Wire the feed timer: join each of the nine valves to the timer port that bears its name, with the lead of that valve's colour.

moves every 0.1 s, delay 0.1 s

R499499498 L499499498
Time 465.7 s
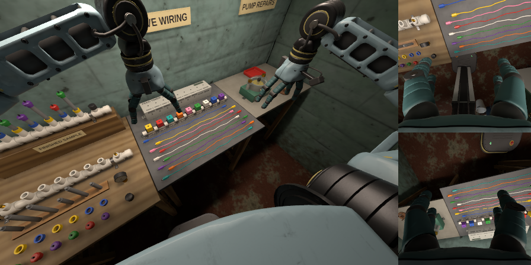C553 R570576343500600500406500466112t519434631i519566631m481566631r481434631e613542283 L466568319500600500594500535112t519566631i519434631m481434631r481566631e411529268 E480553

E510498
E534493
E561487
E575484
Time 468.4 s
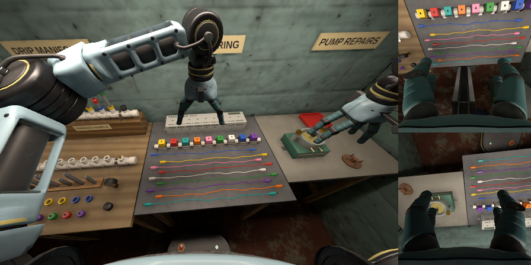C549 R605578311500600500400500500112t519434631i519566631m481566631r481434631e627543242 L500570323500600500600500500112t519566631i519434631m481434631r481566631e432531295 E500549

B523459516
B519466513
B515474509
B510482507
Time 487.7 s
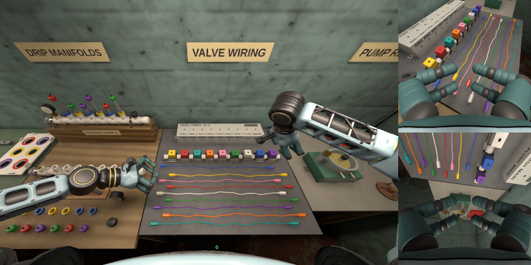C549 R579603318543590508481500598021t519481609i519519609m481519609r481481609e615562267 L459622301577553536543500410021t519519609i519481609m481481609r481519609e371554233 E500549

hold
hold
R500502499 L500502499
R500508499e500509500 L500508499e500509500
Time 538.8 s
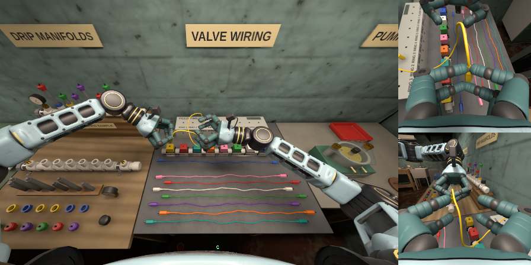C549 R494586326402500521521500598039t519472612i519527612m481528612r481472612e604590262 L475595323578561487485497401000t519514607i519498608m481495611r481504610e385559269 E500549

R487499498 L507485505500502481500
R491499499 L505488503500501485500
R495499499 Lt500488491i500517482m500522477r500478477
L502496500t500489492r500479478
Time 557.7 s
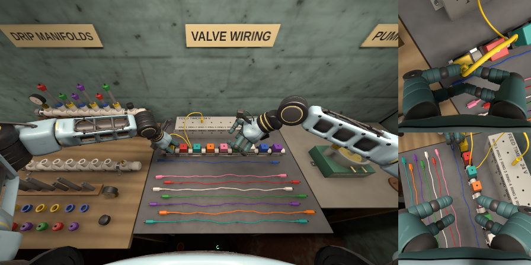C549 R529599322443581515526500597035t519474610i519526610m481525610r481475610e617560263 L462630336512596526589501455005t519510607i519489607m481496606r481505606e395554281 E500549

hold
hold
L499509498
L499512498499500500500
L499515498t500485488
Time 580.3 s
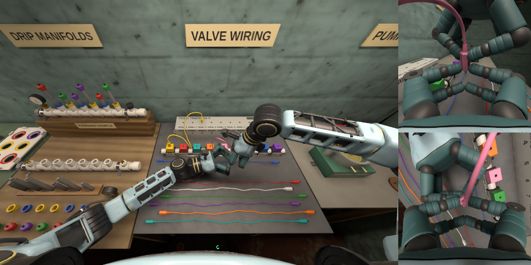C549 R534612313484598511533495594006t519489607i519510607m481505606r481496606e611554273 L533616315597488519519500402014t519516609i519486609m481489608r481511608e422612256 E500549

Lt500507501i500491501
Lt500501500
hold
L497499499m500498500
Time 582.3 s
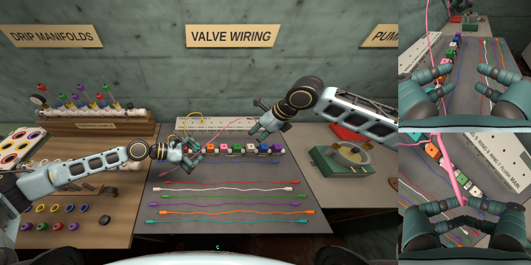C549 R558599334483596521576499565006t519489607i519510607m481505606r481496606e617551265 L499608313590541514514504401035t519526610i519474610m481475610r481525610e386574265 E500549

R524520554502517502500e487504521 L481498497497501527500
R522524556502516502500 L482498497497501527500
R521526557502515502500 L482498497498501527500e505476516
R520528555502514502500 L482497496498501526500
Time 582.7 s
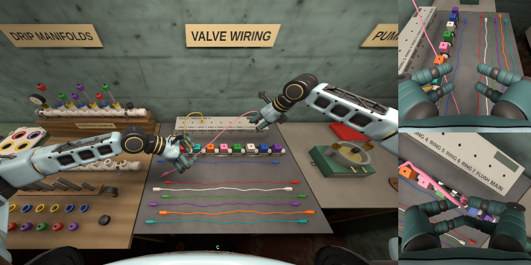C549 R566605352484596525587502550006t519489607i519510607m481505606r481496606e612553272 L493608312574566512511505401035t519526610i519474610m481475610r481525610e385565269 E500549

R517530550502513501500i500477475 L482498496498501526500
R513531541502510501500 L483498496498501526500
R507531529502507500500 L483498495497502527500
R503530518 L483498495497502527500
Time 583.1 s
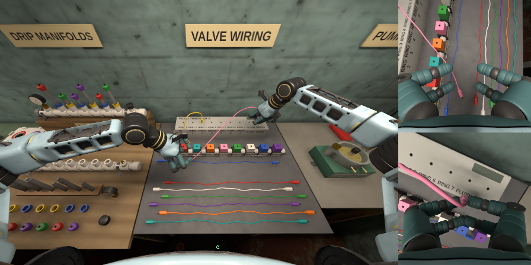C549 R571615367485595527592503539006t519489607i519510607m481505606r481496606e605557279 L487608310553585509509505401035t519526610i519474610m481475610r481525610e389559274 E500549

R500525510 L483498495497502527500
R498518505 L483498495498501526500
R498510501 L484498495498501526500
L484499495497502526500
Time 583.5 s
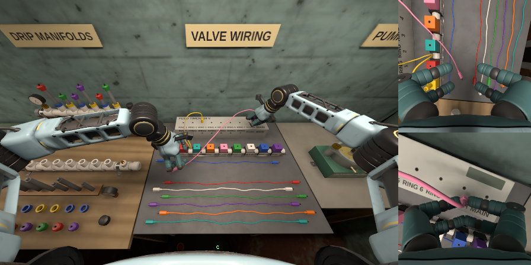C549 R571622369486595528593502538006t519489607i519510607m481505606r481496606e602560281 L481608309526596506506505400035t519526610i519474610m481475610r481525610e394554281 E500549

L484499495497502526500e527484522
Re498500502 L484499495497502527500e528484520
L484499495497502527500e529479519
L484500495498501526500
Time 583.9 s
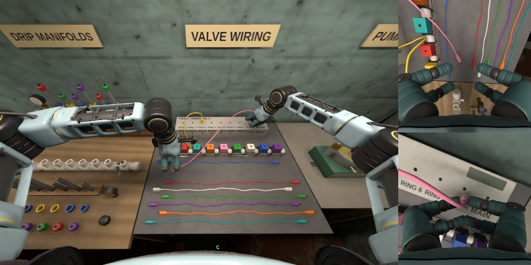C549 R571623370486595528593502538006t519489607i519510607m481505606r481496606e602560281 L475608308497600502502502400035t519526610i519474610m481475610r481525610e403549287 E500549

L484499495498501525500
L485499496498501523500
L488499496498501518500
L492500497499501513500
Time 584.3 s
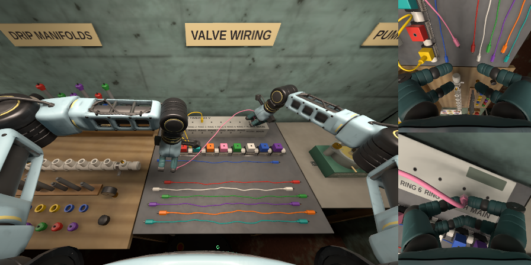C549 R571622369486595528593502538006t519489607i519510607m481505606r481496606e602559281 L470607307472596500501500400035t519526610i519474610m481475610r481525610e411545291 E500549

L495500498
hold
hold
hold
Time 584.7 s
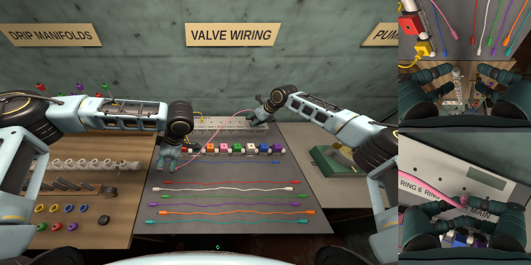C549 R571622369486595528593502538006t519489607i519510607m481505606r481496606e602559281 L469607306466594500500500400035t519526610i519474610m481475610r481525610e413544292 E500549

hold
R498500501
R497501504500499500500
R496503507500497500500
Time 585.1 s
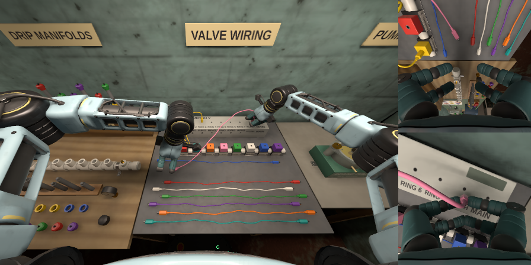C549 R570622370486595528592502538006t519489607i519510607m481505606r481496606e601559282 L469607307466594500500500400035t519526610i519474610m481475610r481525610e413544292 E500549

R495505508500496499500
R496507507
R497508505500498499500
R498509502
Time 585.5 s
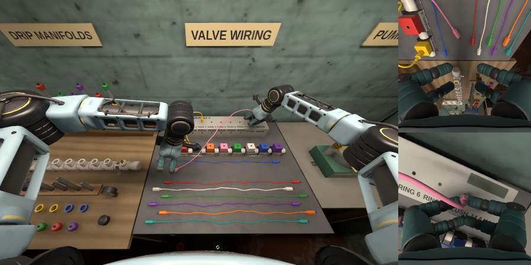C549 R569624373486595527591502541006t519489607i519510607m481505606r481496606e598561284 L469607306466594500500500400035t519526610i519474610m481475610r481525610e413544292 E500549

R499510500
R499509499
R499509499
Re496501501
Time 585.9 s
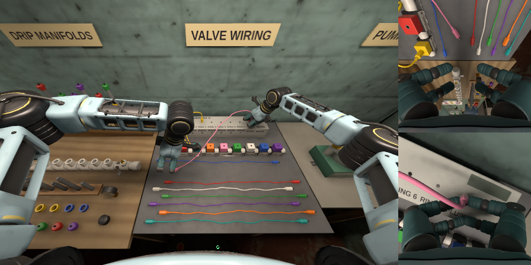C549 R569626374486595528591501542005t519489607i519510607m481505606r481496606e597562285 L469607307466594500500500400035t519526610i519474610m481475610r481525610e413544293 E500549

hold
hold
hold
R500506498
hold
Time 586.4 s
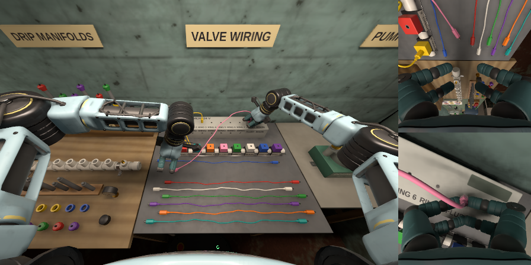C549 R569627374486595528591501542005t519489607i519510607m481505606r481496606e597562286 L469608307466594500500500400035t519526610i519474610m481475610r481525610e413545293 E500549

R500507498
R500510498
R500513499
R499515499
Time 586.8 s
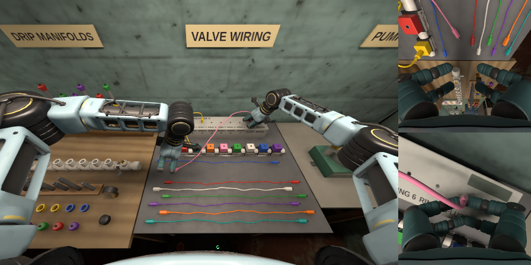C549 R569628374486595528591501542005t519489607i519510607m481505606r481496606e597563285 L469608307466594500500500400035t519526610i519474610m481475610r481525610e413545293 E500549

R499515498
R500516498
R500515498i500478478
hold
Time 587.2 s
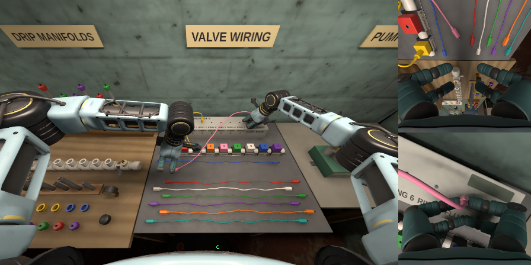C549 R570629375485595529591501541005t519489605i519510605m481505606r481496606e597563286 L469608307466594500500500400035t519526610i519474610m481475610r481525610e414545294 E500549

R500512498
R500508498
R500504498
R500501498
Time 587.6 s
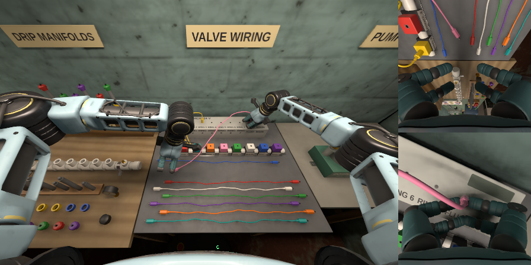C549 R569629374486595529591501542005t519489605i519511605m481505606r481496606e597563286 L469608307466594500500500400035t519526610i519474610m481475610r481525610e414545293 E500549

R500499498
hold
hold
hold
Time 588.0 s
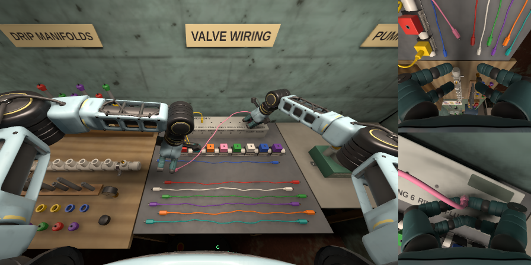C549 R569628373486595528591501542006t519489606i519511606m481505606r481496606e597563285 L469608307466594500500500400035t519526610i519474610m481475610r481525610e413545292 E500549

Rt500512491i500481484m500484484r500517484
Rt500504497i500493495m500494495r500506495
Rt500499500i500501500m500501500r500499500
Rt500497500i500503500m500503500r500497500
Rt500496500i500505500m500505500r500495500
Rt500492501i500508501m500511500r500489500
Rt500492502i500508502m500510501r500489501
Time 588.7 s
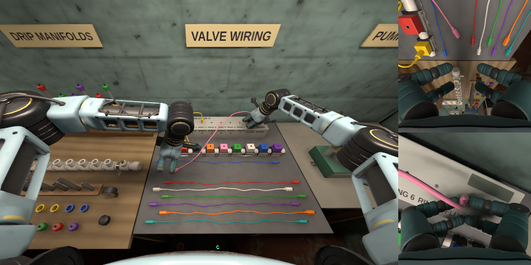C549 R569628373486595527591501542014t519485606i519515606m481509607r481492607e597563285 L469608307466594500500500400035t519526610i519474610m481475610r481525610e413545292 E500549

Rt500497502i500503502m500510502r500489502
Rm500508503r500492503
Rt500502501i500499501r500493502
Rm500505503r500495502
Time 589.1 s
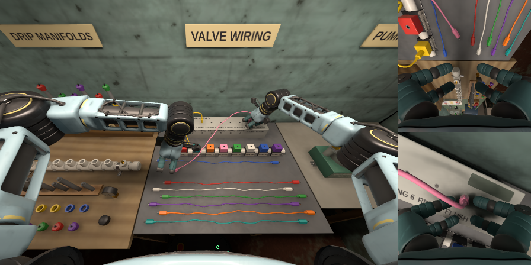C549 R569628373486595527591501542023t519480609i519520608m481518608r481481608e597562285 L469608307466594500500500400035t519526610i519474610m481475610r481525610e413545292 E500549

R500500499r500496502
R500499499m500504503
R500495499r500498502
R500491499r500499501
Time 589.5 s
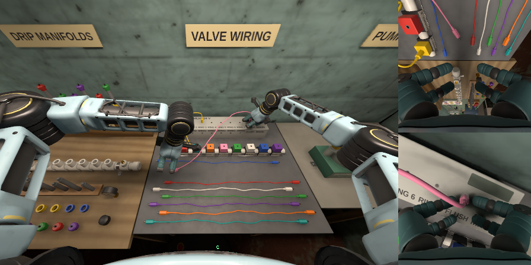C549 R569628373486595527591501542022t519481609i519519609m481521609r481478610e597562285 L469608307466594500500500400035t519526610i519474610m481475610r481525610e413545292 E500549

R500488499r500501500
R499488499m500498499r500503499
R499491499m500497499
Rr500503499
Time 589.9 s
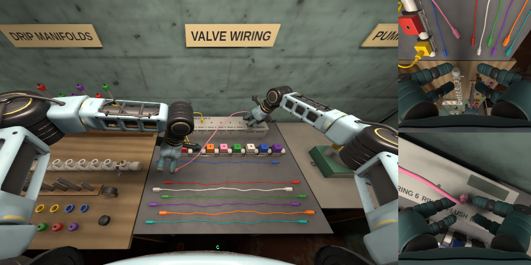C549 R569624373486595527591501541022t519481609i519519609m481521610r481479609e598561285 L469608306466594500500500400035t519526610i519474610m481475610r481525610e413545292 E500549

Rm500498499
Rr500501500
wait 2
Rt500505500i500495500m500495500r500505500
hold
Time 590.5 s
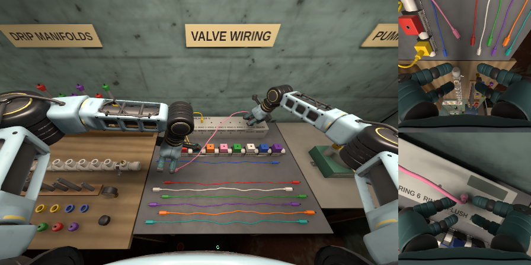C549 R569624373486595527591501542020t519482609i519519609m481519609r481481609e598561285 L469608306466594500500500400035t519526610i519474610m481475610r481525610e413545292 E500549

Rt500505500m500495500r500505500
Rt500505500i500495500m500495500r500505500
Rt500505500i500495500m500495500r500505500
Rt500505500i500495500m500495500r500505500
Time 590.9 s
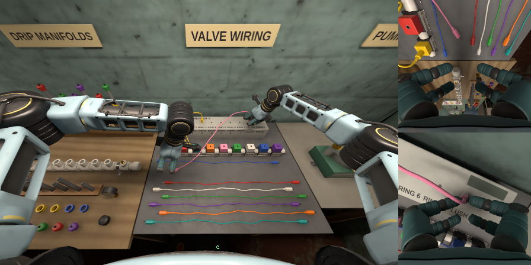C549 R569624373486595527591501542008t519489609i519513609m481513609r481488609e598561285 L469608306466594500500500400035t519526610i519474610m481475610r481525610e413545292 E500549

Rt500505500i500495500m500495500r500505500
Rt500499500i500495500m500495500r500505500
Ri500501500m500495500r500505500
Ri500501500m500495500r500505500
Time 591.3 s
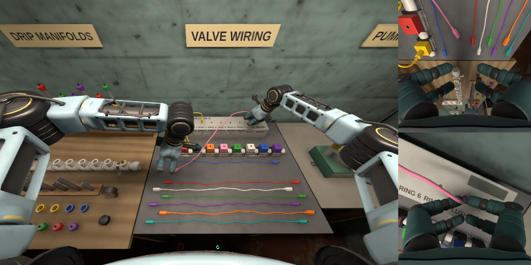C549 R569624373486595527591501542004t519489610i519509610m481507609r481493609e598561285 L469608307466594500500500400035t519526610i519474610m481475610r481525610e413545292 E500549

Rm500495500r500505500
Rm500494500r500506500
Ri500499500m500496499r500504499
Rt500503499i500496498m500496496r500504496
Rt500504497i500494496m500493493r500507493
Rt500505497i500493495m500491492r500508492
Rr500508493
hold
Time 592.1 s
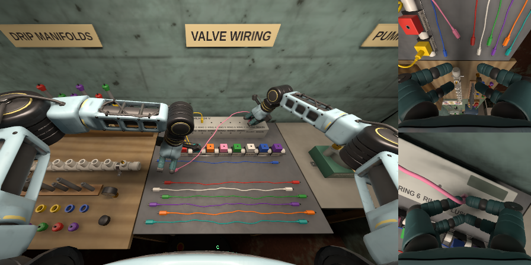C549 R569624373486595527591501542002t519490608i519509609m481505610r481495610e598561285 L469608306466594500500500400035t519526610i519474610m481475610r481525610e413545292 E500549

hold
R499501498t500508493i500487490m500486487r500514487
R500504498t500514488i500480481m500479477r500521477
R500508498t500517483i500477473m500476469r500524469
R500511498t500515486i500478477m500477474r500522474
R500515498500499499500t500514488i500480480m500479478r500520478
R501518498t500512490i500482483m500481481r500518481
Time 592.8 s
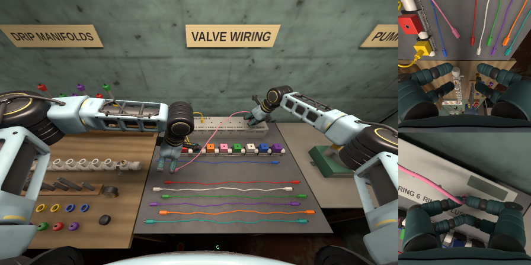C549 R570625374486595529591501542002t519491607i519509608m481505609r481496609e598562285 L469608307466594500500500400035t519526610i519474610m481475610r481525610e413545293 E500549

R501520498t500510493i500484487m500483484r500517485
R501521498t500508495i500486490m500485487r500514487
Rt500506498i500488494m500488490r500512490
Rt500504500i500491497m500490493r500509493
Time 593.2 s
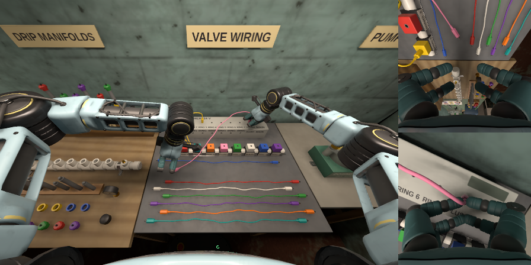C549 R570625375486594530591500542002t519491605i519510605m481505610r481495609e598562286 L469608308467594500500500400035t519526610i519474610m481475610r481525610e414545294 E500549

Rt500502502i500494500m500493495r500507495
Rt500501502i500495501m500495496r500505496
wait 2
R502516498
R501513498498500499500e498501501
R500508498499500499500e500497501
R500504498e501497499
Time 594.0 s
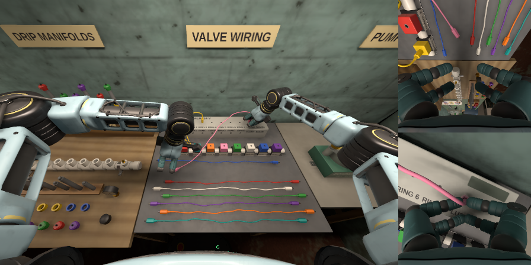C549 R570625375486594530591500542003t519491605i519510605m481506610r481495610e598562286 L469608307467594500500500400035t519526610i519474610m481475610r481525610e414545294 E500549

R499501498500500500500t500502502r500506496
R499499498
R499499498
hold
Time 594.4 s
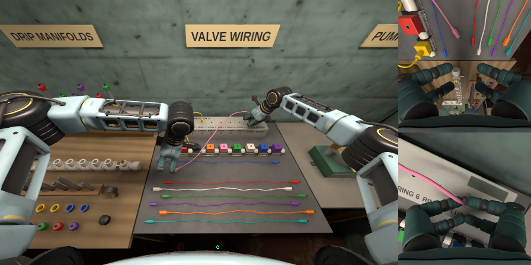C549 R569625374486594531591500542003t519491608i519509607m481506610r481495610e599561284 L469608307466594500500500400035t519526610i519474610m481475610r481525610e413545293 E500549

hold
hold
Rt500501499i500496498m500495496r500505496 L499505500500497500500t500490499i500510499m500504500r500496500
Rt500497500i500502500m500502498r500497498 L499511500500493501500
Rt500492501i500508501m500510499r500489499 L499520502500487501500t500492499i500508499m500504499r500496499
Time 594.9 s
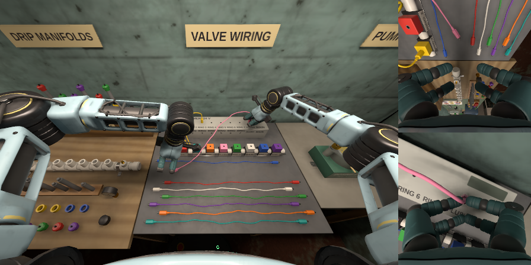C549 R569625373486594531591500542003t519490608i519509608m481506610r481494610e599561284 L469609307466594499502500400027t519521610i519478610m481476610r481524610e413545292 E500549

R498500499t500491501i500510501m500513499r500487499 L499528503500483501500m500505499r500494499
R499496499i500509501r500489500 L498535504500479500500m500505500
R500492498i500505500 L498538504500476500500m500505500r500495500
R502485494i500502500 L499540505500475500500t500498499i500504498m500502499r500498499
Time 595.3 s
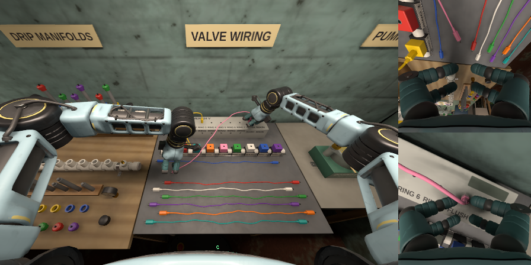C549 R569624373486594530591500542021t519482609i519518609m481518609r481482609e599561284 L469618308466594492521500402017t519516609i519483609m481481609r481518609e415551293 E500549

R504478489 L499540505500475501500t500499500i500501500m500502500r500498500
R507469484 L499539505500475501500t500501500
R509461479 L498537504501477501500t500501500
R510453476 L498530503501481500500e505515500
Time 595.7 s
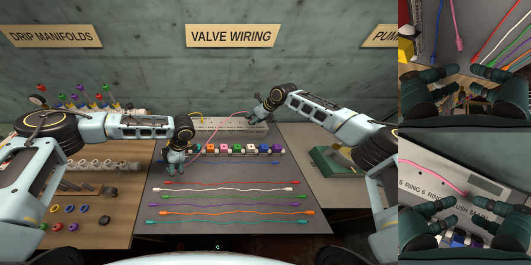C549 R570617370486594531591500542022t519481609i519519609m481519609r481481609e604557280 L468631309468593482548499412015t519516609i519485609m481484609r481516609e417559293 E500549

R510448475 L498523502501486500500i500499500
R506448473500498501500 L499513501
R500453472501495501500
R488465469502490503500e515489482 L499502499e500501500
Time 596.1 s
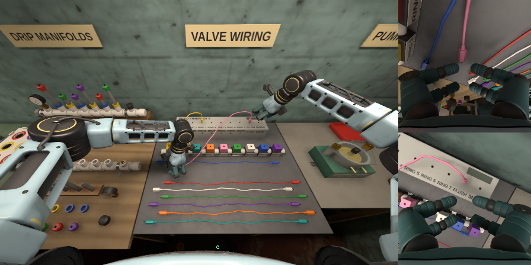C549 R573601362485594531590500543022t519481609i519519609m481519609r481481609e611552273 L468638310471593478560500420016t519516609i519484609m481484609r481516609e418561293 E500549

R477478467502485504500e514493481
R466491464503480505500 L499500499
R460499463504477506500 L499500499500499500500
R456504462505476506500
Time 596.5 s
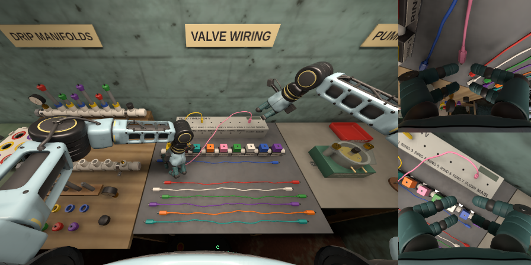C549 R566594352477592531582501557022t519481609i519519609m481519609r481481609e615551267 L468638310471593478561500420016t519516609i519484609m481484609r481516609e418561294 E500549

R454506461505475507500
R454506461505475507500
R453506461505475507500
R453506461505475507500
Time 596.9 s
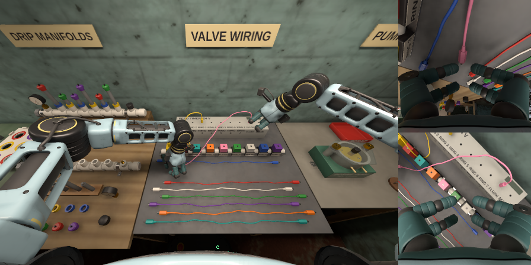C549 R552596340463588528564502577022t519481609i519519609m481519609r481481609e618553263 L468638310471593478561500421016t519516609i519484609m481484609r481516609e418561294 E500549

R454507461504475507500
R456507463504475507500
R458506465504477506500
R465504471504481505500
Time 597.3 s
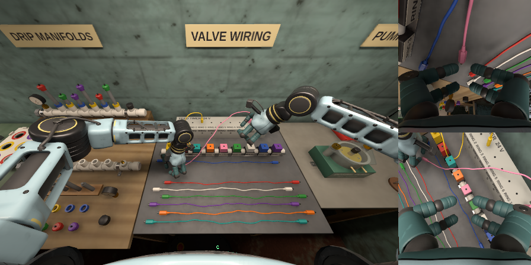C549 R537598328450584521541501591022t519481609i519519609m481519609r481481609e618555262 L468638310471593478561500421016t519516609i519484609m481484609r481516609e418561294 E500549

R474503478503486504500e498500504
R484502487502491503500e498501503
Re499500502
hold
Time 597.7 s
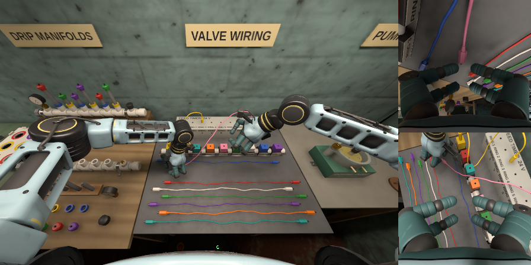C549 R529599322444581516526499596022t519481609i519519609m481519609r481481609e618555263 L468638311471593478561500421016t519516609i519484609m481484609r481516609e418561294 E500549

hold
R499499499
hold
L501501501500501500500
L504504503500502499500
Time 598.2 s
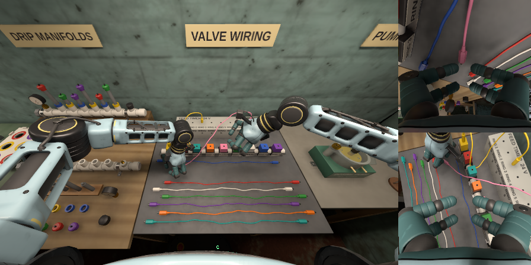C549 R529599322443581515525500597022t519481609i519519609m481519609r481481609e618555263 L468638311471593478561500421016t519516609i519484609m481484609r481516609e418561294 E500549

L506509504
L506516504500502499500
L504520502
L502521501501501500500
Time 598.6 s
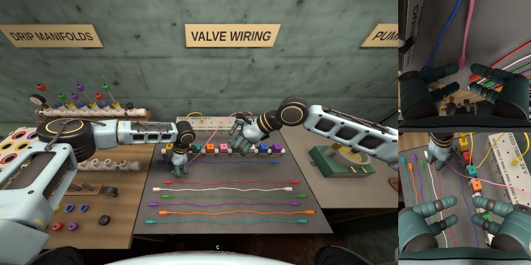C549 R529599322443581515525500597022t519481609i519519609m481519609r481481609e618555263 L470642312471593478560499420016t519516609i519484609m481484609r481516609e421564294 E500549

L501518500501501500500
L500513499
L500508499
Lt500500501
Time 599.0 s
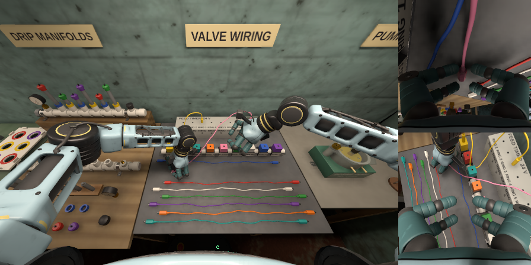C549 R529599322443581515525500597022t519481609i519519609m481519609r481481609e618555263 L471647313471593479559500419015t519516608i519484608m481484609r481516609e422566294 E500549

hold
Lt500501502i500500502
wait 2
Lt500497502i500503502m500505500r500495500
hold
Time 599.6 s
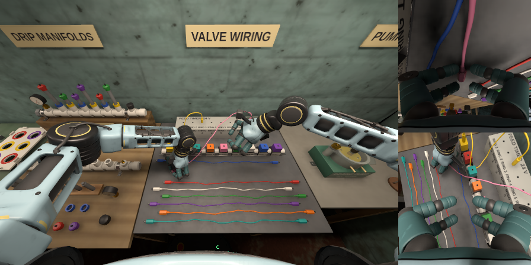C549 R529599322443581515525500597022t519481609i519519609m481519609r481481609e618556264 L471647313472594480559500419014t518515608i519485608m481485609r481515609e422566295 E500549

Lt500496501i500504501m500505500
Lt500496501i500504501m500505500r500495500
L498504499t500496501m500505500r500495500
Lt500497502i500503502m500505500
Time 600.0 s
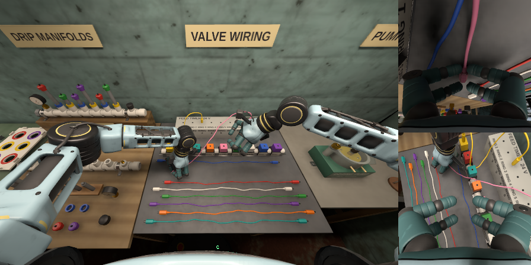C549 R529599322443581515525500597022t519481609i519519609m481519609r481481609e618555263 L471647313472594480559500419003t518509607i519490607m481491609r481509609e422566294 E500549

Lt500502502i500498502m500505500r500495500
Lt500501502i500499502m500501500r500499500
Lt500498499i500503499m500505496r500496497
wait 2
Lt500499500
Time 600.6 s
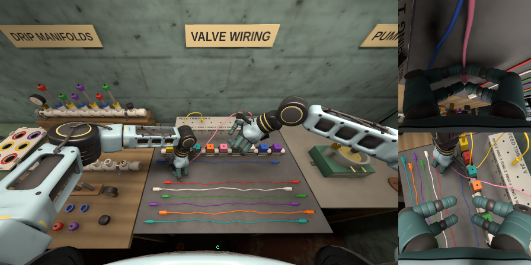C549 R529599322443581515525500597022t519481609i519519609m481519609r481481609e618555263 L471647313471594479559500419001t518508607i519491607m481492609r481508609e422566294 E500549

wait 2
R499499499500500501500t500491503i500508503m500508503r500492503 L498500499
R499498499501500503500 L499496499
R499497500501500505500t500493502 L499487499500500500500
R500496500502500507500 L500477499
R500495500502500509500 L500466499501501499500t500498499
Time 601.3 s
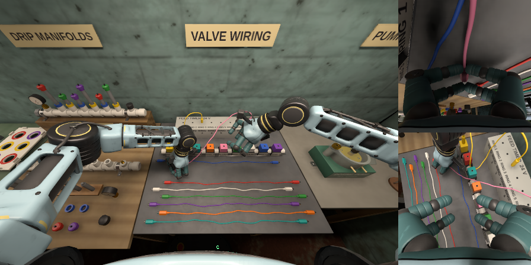C549 R529599322440579516525500597038t519473612i519526612m481526612r481474612e619556261 L471645312471594479559500419002t518508608i519491608m481494608r481507608e421565294 E500549

R501494500503499512500m500501500 L501459499501501498500e491478501
R500494500503499514500 L504457500501503494500
R500493501504499515500 L507459502502504490500r500497498
R500493501504499515500 L510465503503506485500
